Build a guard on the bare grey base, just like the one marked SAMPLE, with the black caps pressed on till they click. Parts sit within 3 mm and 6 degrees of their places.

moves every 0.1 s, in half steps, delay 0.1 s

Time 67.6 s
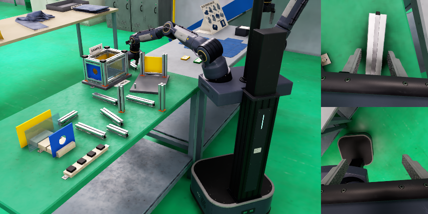C529 R668639771500600500595500530110e698569700 L451721794484596523583500555050e519638736

hold
hold
hold
L500494498
L502478498
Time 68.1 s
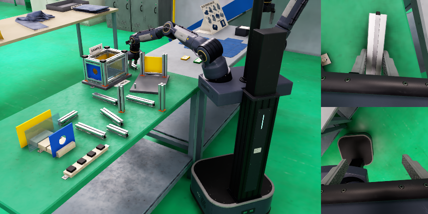C529 R668639771500600500595500530110e698569700 L451721794484596523583500555030e519638736

L502460498
L507440493500496500500
L511430487500490500500
L513434487500488500500
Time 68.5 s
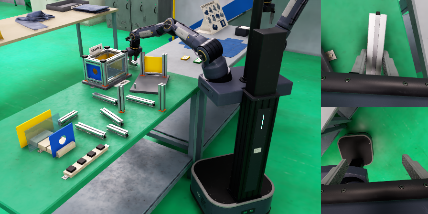C529 R668639771500600500595500530110e698569700 L452713793484596523582500557030e520633736

L511452487500488500500
L507478491
hold
hold
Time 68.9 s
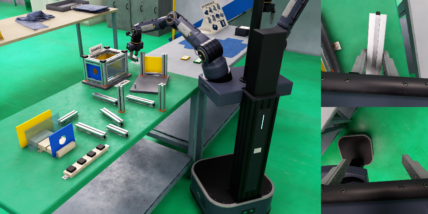C529 R668639771500600500595500530110e698569700 L454705792482596522578500562030e524623736

hold
L507480491500494500500
L517462483500486500500e529464506
L529440469500478500500e547438504
L540432456500472500500e558424497
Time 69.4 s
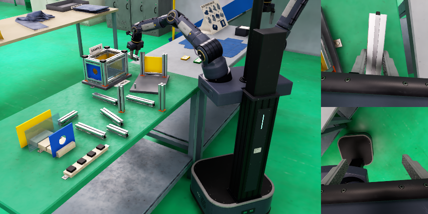C529 R668639771500600500595500530110e698569700 L455702790482596521575500566030e527620736

L549428446500470500500e567416488
L557432439500468500500
L562438432500466500500
L564444430498466498500
